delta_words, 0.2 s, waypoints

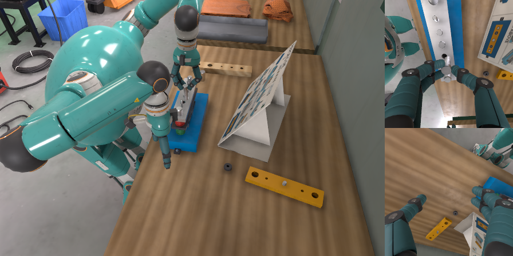R -87 571 484, 0 100 -1, -28 1 96, 86, tips 0 -52 145, 12 51 147, -12 51 147. L -27 568 772, -3 100 -2, 93 2 -38, 10, tips 0 12 145, 12 -15 146, -12 -16 147. Base. Camera 784, -1 71 70, 100 1 0

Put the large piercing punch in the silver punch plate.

R right 0 open 1t500500500i500500500m500500500 L left 5 down 3 away 2 tipaway 1 tipleft 1 close 10t500492497i500506498m500507498 B500500500
